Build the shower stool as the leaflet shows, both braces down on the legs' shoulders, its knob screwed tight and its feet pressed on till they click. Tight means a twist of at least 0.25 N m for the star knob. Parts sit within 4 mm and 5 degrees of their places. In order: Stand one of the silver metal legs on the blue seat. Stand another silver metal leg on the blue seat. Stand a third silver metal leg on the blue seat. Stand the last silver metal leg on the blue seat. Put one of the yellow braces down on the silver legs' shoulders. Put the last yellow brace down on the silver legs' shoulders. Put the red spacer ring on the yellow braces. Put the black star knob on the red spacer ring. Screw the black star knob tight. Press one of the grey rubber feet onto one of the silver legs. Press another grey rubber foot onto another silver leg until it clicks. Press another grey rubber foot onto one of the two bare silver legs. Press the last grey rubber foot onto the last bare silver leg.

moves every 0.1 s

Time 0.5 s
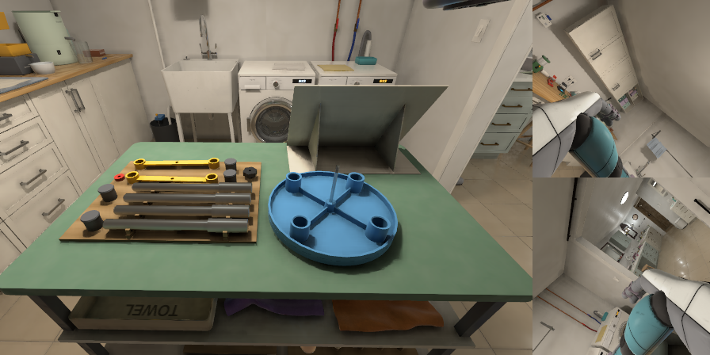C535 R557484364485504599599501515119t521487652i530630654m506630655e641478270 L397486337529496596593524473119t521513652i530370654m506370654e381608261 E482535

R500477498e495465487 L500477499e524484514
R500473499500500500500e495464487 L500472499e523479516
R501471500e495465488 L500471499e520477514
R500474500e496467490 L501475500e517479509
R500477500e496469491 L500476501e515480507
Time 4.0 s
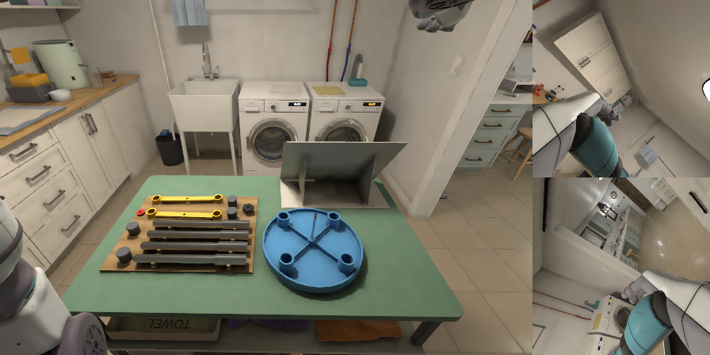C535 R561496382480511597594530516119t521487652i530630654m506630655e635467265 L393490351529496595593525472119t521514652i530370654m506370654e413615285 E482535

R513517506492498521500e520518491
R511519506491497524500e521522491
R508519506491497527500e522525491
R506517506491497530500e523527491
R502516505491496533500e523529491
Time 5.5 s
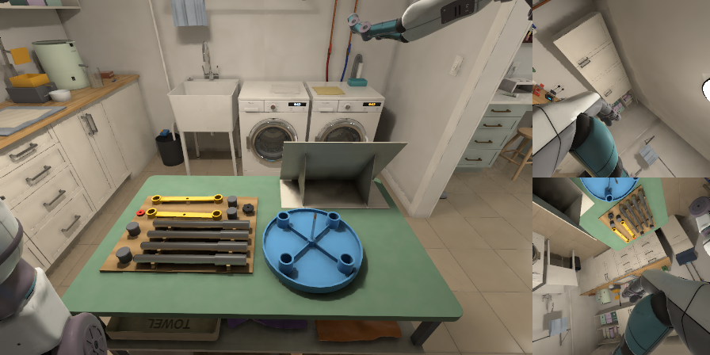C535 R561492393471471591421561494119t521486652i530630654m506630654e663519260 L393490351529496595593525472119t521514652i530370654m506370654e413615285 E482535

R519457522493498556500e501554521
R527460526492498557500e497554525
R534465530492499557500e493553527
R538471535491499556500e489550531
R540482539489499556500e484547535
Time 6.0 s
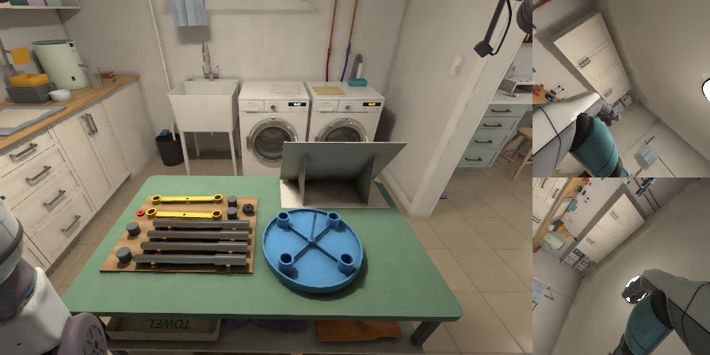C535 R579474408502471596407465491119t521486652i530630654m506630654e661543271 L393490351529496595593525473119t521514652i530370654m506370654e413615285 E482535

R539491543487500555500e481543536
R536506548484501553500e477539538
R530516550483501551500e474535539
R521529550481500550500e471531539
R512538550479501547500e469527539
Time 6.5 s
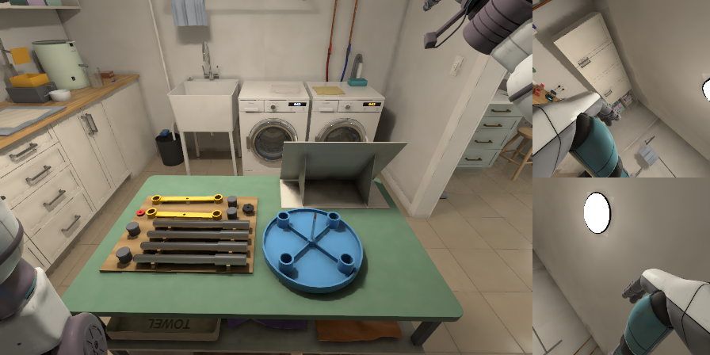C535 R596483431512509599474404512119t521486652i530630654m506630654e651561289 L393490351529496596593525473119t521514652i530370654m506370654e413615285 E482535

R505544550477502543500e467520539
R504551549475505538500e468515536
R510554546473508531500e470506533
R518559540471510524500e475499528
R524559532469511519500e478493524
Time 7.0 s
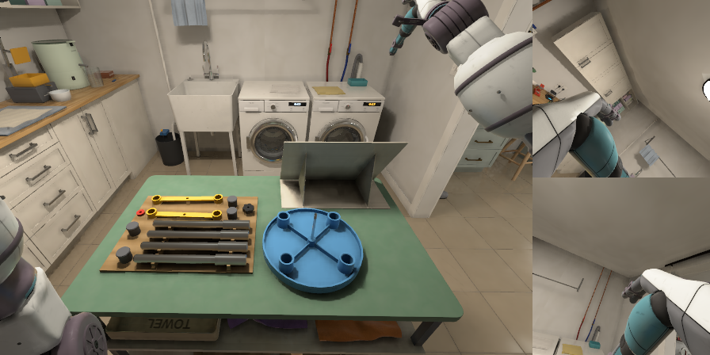C535 R602513454504556583533421552119t521486652i530630654m506630654e636566307 L393490351529496596593525473119t521514652i530370654m506370654e413615285 E482535

R523560523468511516500e480490522
R516557515468508514500e481488520
R508554507469506512500e482488519
R501546500470503511500e482486518
R496542494471502512500e483485517
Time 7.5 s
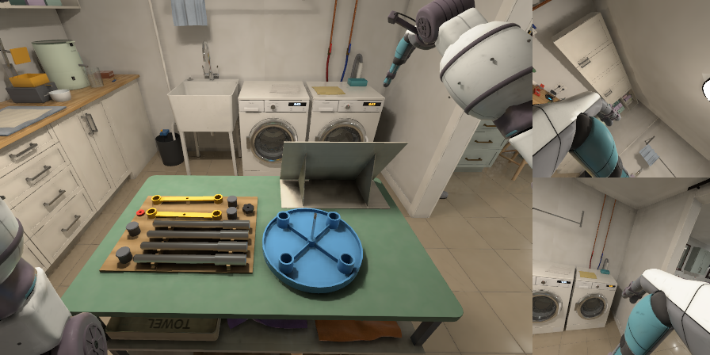C535 R606542456492590542555469578119t521486652i530630654m506630654e627561317 L393490351529496596593525473119t521514652i530370654m506370654e413615285 E482535

R492534491473502514500e484484515
R490527489476503515500e485485513
R488520490480505516500e487485511
R489515491483507517500e490485509
R490512492485509516500e491486508
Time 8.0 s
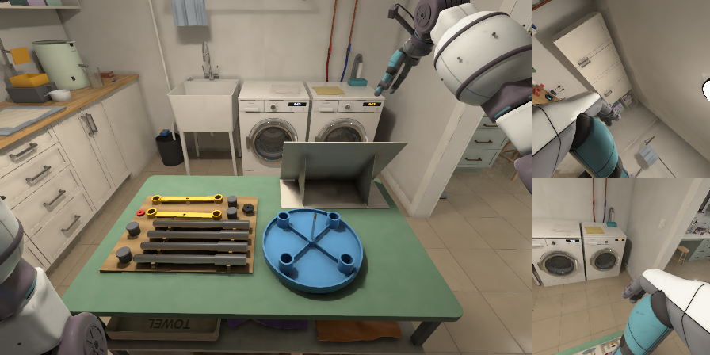C535 R600554450468594512563511577119t521486652i530630654m506630654e621553323 L393490351529496596593525473119t521514652i530370654m506370654e413615285 E482535

R492508493486509515500e491487507
R493504494488509513500e492488506
R494503494490508511500e494490505
R495502495491507510500e495491504
R496500495492506508500e496492502
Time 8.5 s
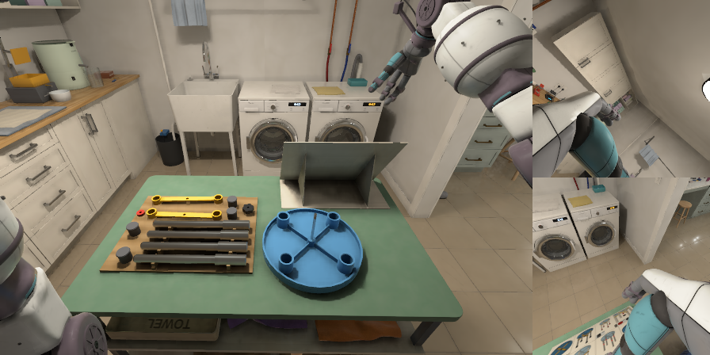C535 R596556446446584500567543560119t521486652i530630654m506630654e617548326 L393490351529496595593525473119t521514652i530370654m506370654e413615285 E482535

R497501496494505506500e497494503
R497499498496503504500e497495502
R499500499497502502500
R500500499498501501500 L500500500
hold
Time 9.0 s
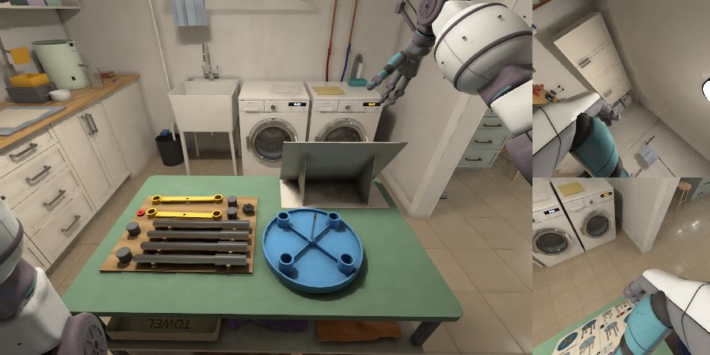C535 R594556445442581498568550554119t521486652i530630654m506630654e616546327 L393490351529496595593525473119t521514652i530370654m506370654e413615285 E482535

hold
R500500500
hold
B500501499
B501504496
B501508491
B502512485
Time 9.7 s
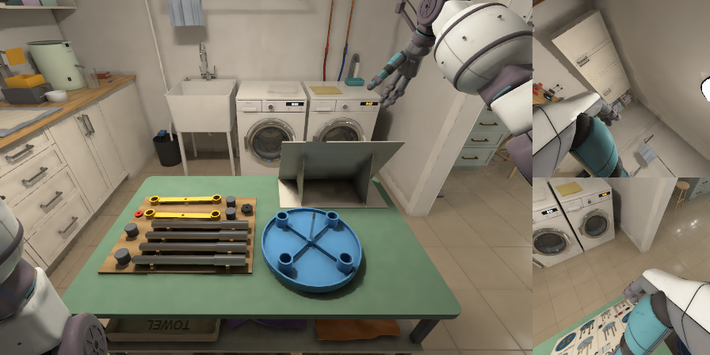C535 R594556445442581498568550554119t521486652i530630654m506630654e616546327 L393490351529496595593525473119t521514652i530370654m506370654e413615285 E482535

B503516480
B504521476
B505525472
B505528468
B506530464
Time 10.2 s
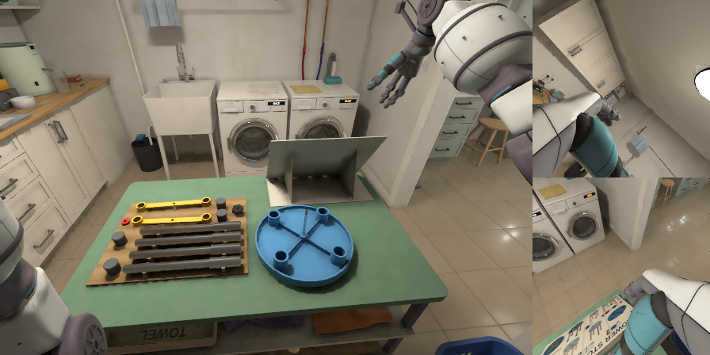C535 R594556445442581498568550554119t521486652i530630654m506630654e616546328 L393490351529496596593525473119t521514652i530370654m506370654e413615284 E482535

B507533461
B507535458
B507537455
B508539454
B509540453
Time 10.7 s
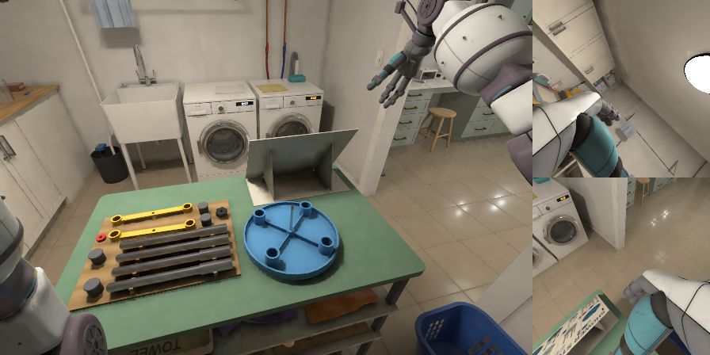C535 R594556445442581498567550554119t521486652i530630654m506630654e616546329 L393490351529496596593525473119t521514652i530370654m506370654e413615284 E482535

B509540453
B508540452
B508540453
B508539454
B508537455
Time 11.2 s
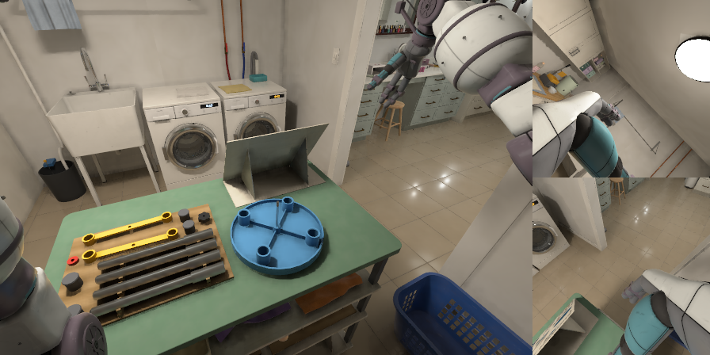C535 R594556445442581498568550554119t521486652i530630654m506630654e616546329 L393490351529496595593525473119t521514652i530370654m506370654e414615284 E482535

B507535457
B506534460
B506531464
B506528467
B505524471
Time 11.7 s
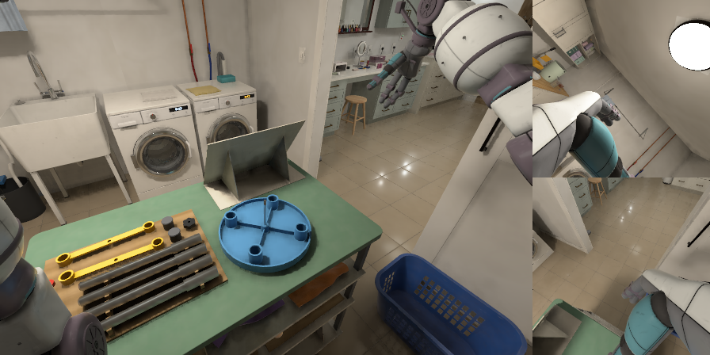C535 R594556445442581498568550554119t521486652i530630654m506630654e616546327 L393490351529496596593525473119t521514652i530370654m506370654e413615285 E482535

B504521476
B503517480
B502513485
B501509490
B500504495
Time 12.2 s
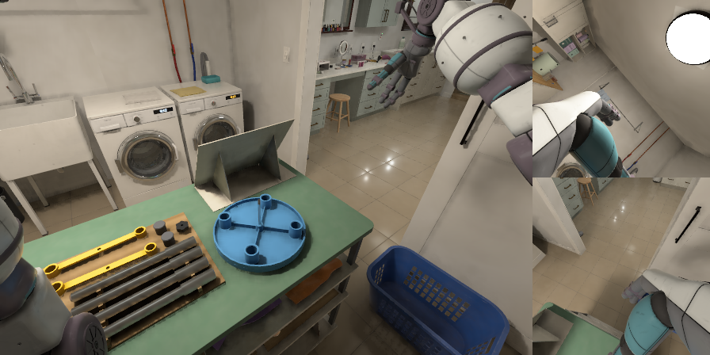C535 R594556445442581498568550554119t521486652i530630654m506630654e616546327 L393490351529496595593525473119t521514652i530370654m506370654e413615285 E482535

hold
hold
hold
hold
hold
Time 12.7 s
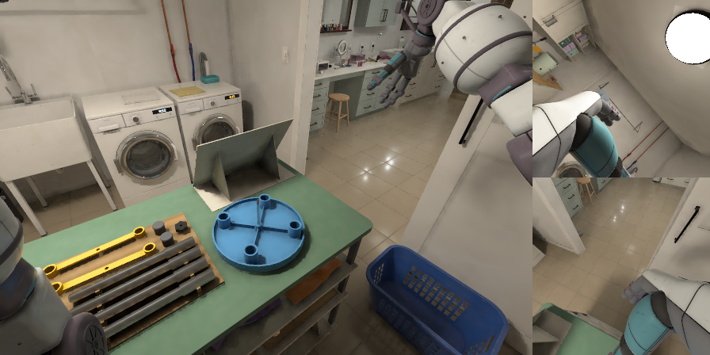C535 R594556445442581498568550554119t521486652i530630654m506630654e616546327 L393490351529496595593525473119t521514652i530370654m506370654e413615285 E482535

hold
hold
hold
E504502
E524511
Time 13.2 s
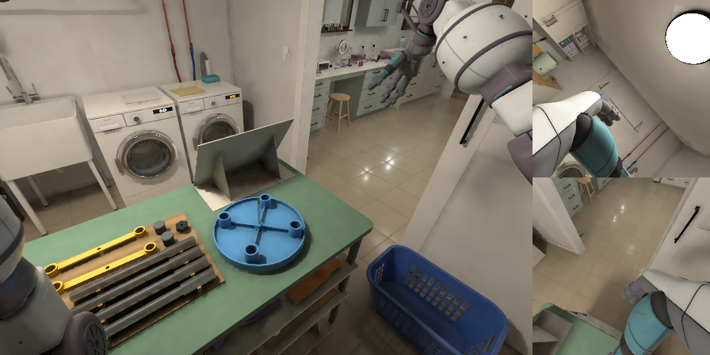C535 R596556445442581498568550554119t521486652i530630654m506630654e617546326 L394490352530496595593525472119t521514652i530370654m506370654e413615286 E483535

E553525
E580537
E588541
E572533
hold
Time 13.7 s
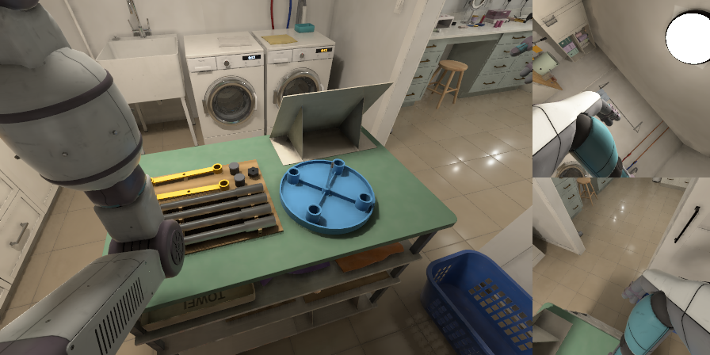C545 R667552397445581519583550526119t521486652i530630654m506630654e645542278 L445486381562496578577525441119t521514652i530370654m506370654e440611313 E503545

hold
hold
hold
hold
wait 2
R488503492502496499500t500503501i500497501m500496500 L502513498498500503500t500497501i500503501m500503500e473510492
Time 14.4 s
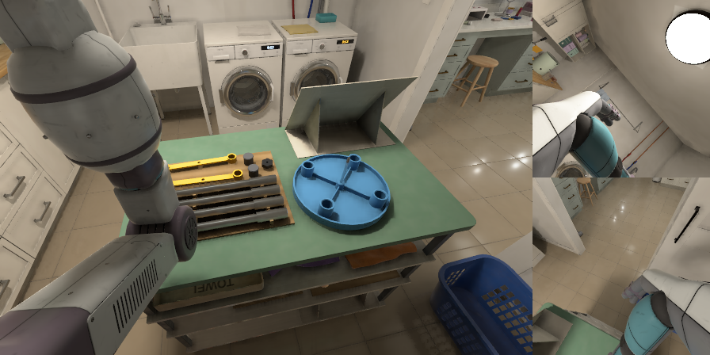C546 R674552390446581521584550523119t521486652i530630654m506630654e647541272 L452485383565496576574525438119t521514652i530370654m506370654e444610315 E506546

R475507484505490497500t500506501i500493501m500493500 L505529496496501507500t500494501i500507501m500507500e449519482
R463511474508485496500t500509501i500490501m500490500 L506546494495501511500t500491501i500510501m500510500e448527473
R455510470510481495500t500510500i500490500m500490500 L508554492494502514500t500490500i500510500m500511500e462530468
R456512470510479495500t500510500i500491500m500489500 L511561492492503516500t500489500i500509500m500511500e470531464
R461510474510478496500t500511500i500491500m500489500 L512562492492503516500t500489500i500509500m500511500e473528463
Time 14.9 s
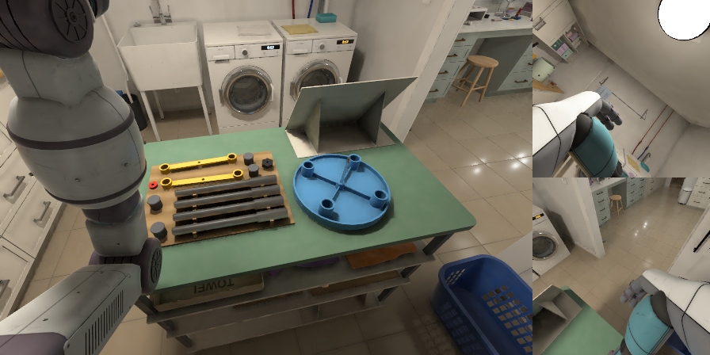C546 R656557379449584518578537550096t522499653i530616655m506617654e657552252 L456509381565515574567533434096t522500653i530384655m506384654e424623302 E506546

R467510478510477496500t500511500i500490500m500489500 L512564494491502516500t500489500i500510500m500511500e473527462
R471509482511477495500t500511500i500489500m500490500 L511565494491502517500t500489500i500510500m500510500
R476505485512477495500t500511500i500489500m500490500 L511563493492503517500t500489500i500510500m500510500
R481504487511477495500t500511500i500490500m500489500 L512564492492503516500t500489500i500511500m500511500
R484504489511478495500t500510500i500490500m500489500 L512564493492502516500t500490500i500511500m500511500
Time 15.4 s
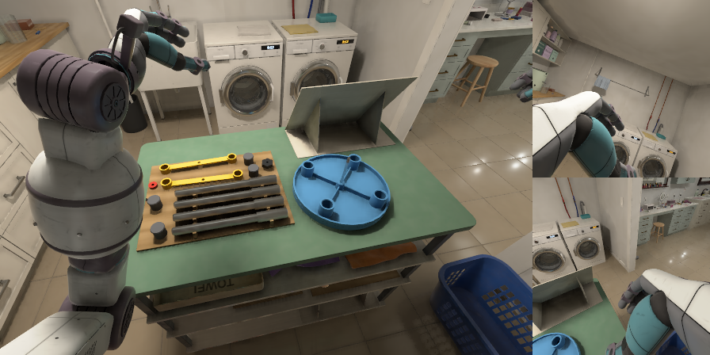C546 R643560370451586514557519580066t522515653i530601655m506601654e662554234 L461540377560541569555541428066t522485653i530399655m506399655e411636282 E506546

R486504491511478495500t500509500i500489500m500489500 L512564493491502516500t500491500i500511500m500511500e478513465
R486505492511478495500t500508500i500494500m500495500 L512564491491502516500t500491500i500511500m500511500e477510466
R486504491511477495500t500502500i500496500m500496500 L511563488492502516500t500491500i500506500m500506500e480509467
R485504490511477495500t500503500 L511563484492502516500t500491500i500506500m500505500e482509466
R485504490512478495500t500501500i500497500 L511561480492502515500t500499499i500504499e484508466
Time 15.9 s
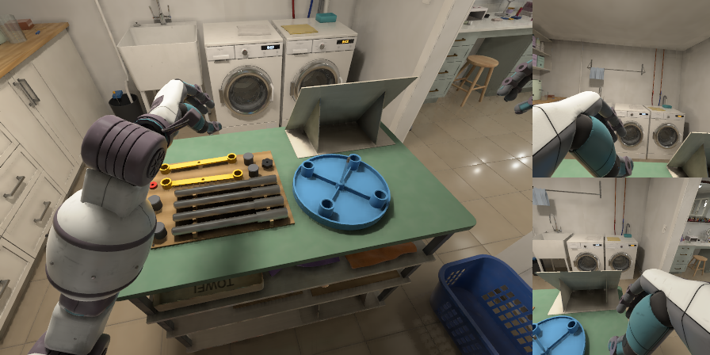C546 R635563365456589511518496598043t522526653i530589655m506589654e664555226 L467577370545567559539545420034t522469653i530415655m506415655e401642263 E506546

R486503491512478495500t500508498i500493498m500497499 L510559476492502515500t501488497i500513497m500507498e485506466
R486504491511478495500t500501500i500500499m500499500 L510559472492502515500t500499500i500501500m500502500e487506465
R486504491511478495500i500502500m500501500 L509558469492502514500t500495500i500502500m500502500e488505464
R486504491511478495500i500504501 L509556467492502514500t501487497i500507498m500505499e489505464
R486504491511478495500m500501500 L508554465493502513500t499502501i500497501m500499501e490504465
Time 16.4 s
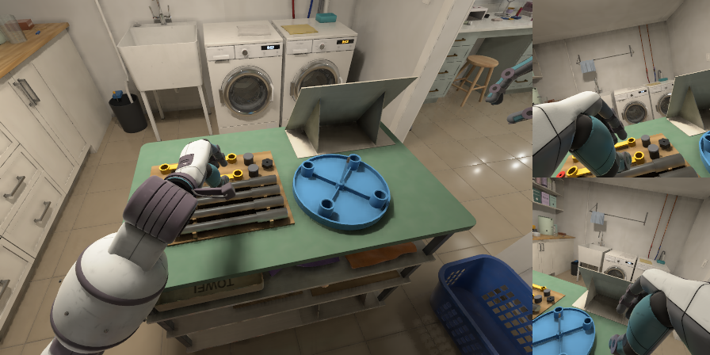C546 R627565361461591513479477595040t521528653i530588654m506588654e664556222 L471608355527583549525543413019t522460652i530423653m506420654e394646245 E506546

R487504492510480495500e499505502 L507550466493501512500i500495501e491503468
R489504493508483496500 L506542472494501510500m500496501
R492501495506487497500 L505530479496501508500
R495502498503493498500 L503518488497501505500
R499501500
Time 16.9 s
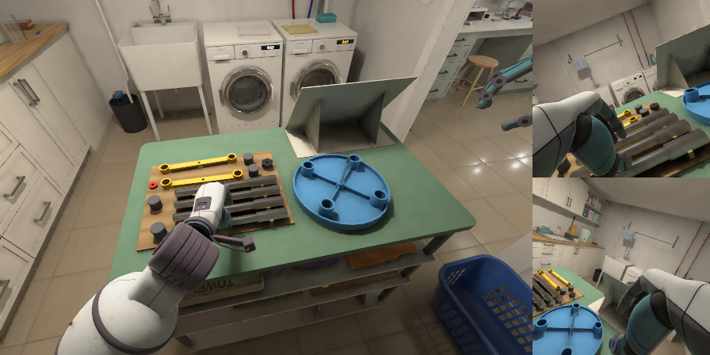C546 R622566358464592515453468582041t521527653i530588655m506589654e663558223 L472627342513590542517540410028t521466653i530418654m506418655e391647232 E506546

hold
hold
L500510502
L501521504
L501529506
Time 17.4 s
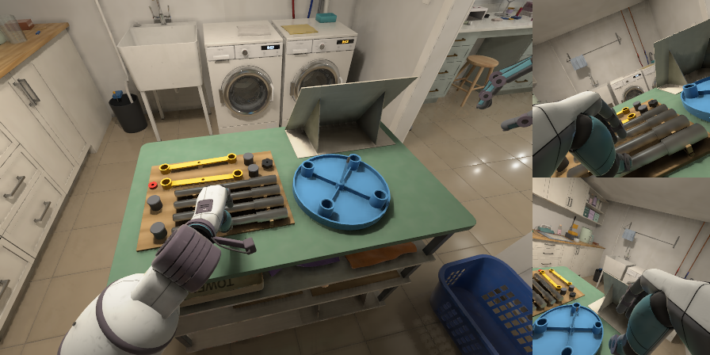C546 R622566358464592515453468582041t521527653i530588655m506589654e663558223 L473631343513590541517539409028t521466653i530418654m506418655e391647230 E506546

L501530507e496499488
L501528506e496499490
L501523505e498500491
L501515502e500501494
hold
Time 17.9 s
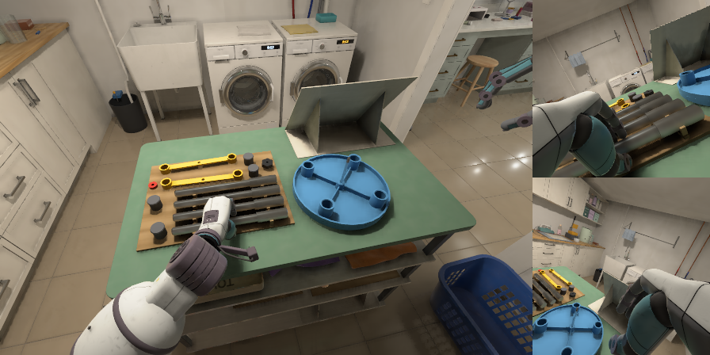C546 R622566358464592515453468582041t521527653i530588655m506589654e663558223 L473644346513590541517539409028t521466653i530418654m506418655e390647226 E506546

hold
Lt501498500i500501500m500502500
Lt501495500i500505500m500505500
Li500508500m500505500
L500500501t500495500i500505500m500505500
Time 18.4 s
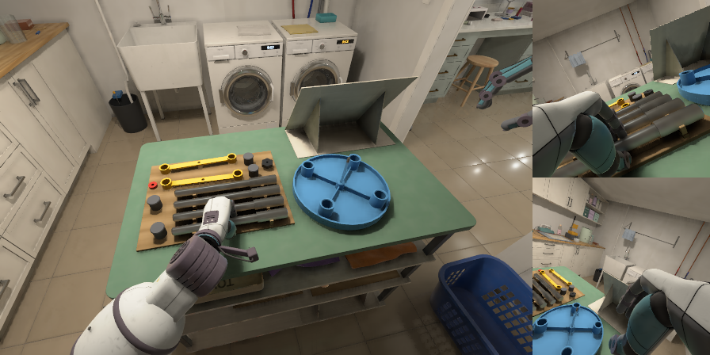C546 R622566358464592515453468582041t521527653i530588655m506589654e663558223 L473644345513590541517539409021t521462654i530422655m506421655e390647226 E506546

Lt500496499i500502499m500501499
L500497500t501487496i500507497m500503498
L500493500t502479493i500512496m500506497
L500484501t502477492i500515495m500508497
L500478500
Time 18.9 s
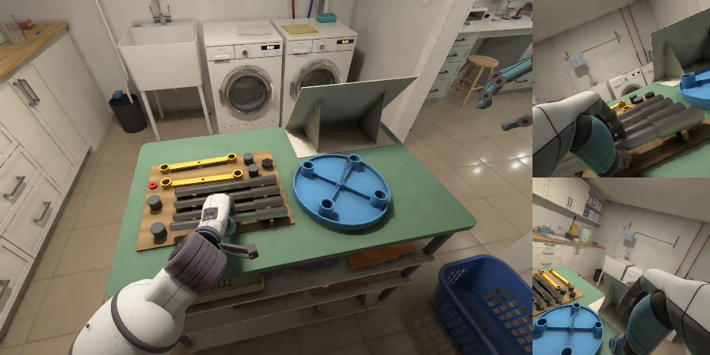C546 R622566358464592515453468582041t521527653i530588655m506589654e663558223 L473639346513590541517539409018t521460653i530422654m506422654e390647227 E506546

L500474500
L500476500i499515495e501499515
L500484500
hold
hold
hold
